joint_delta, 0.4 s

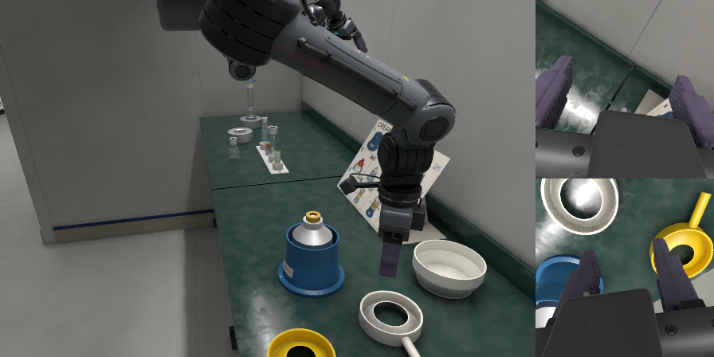R joints -15 71 -13 94 -62 -20 120, 290 -530 221, 0 0 -100, -53 -85 0, 52. L joints 17 22 -13 116 24 -94 14, 574 334 501, 61 25 -75, 40 -92 2, 94. Torso joints 766. Base. Camera -39 -1040 642, 18 89 -41, 98 -21 -2

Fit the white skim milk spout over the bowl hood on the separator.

R509485494488501490509492 B500500500
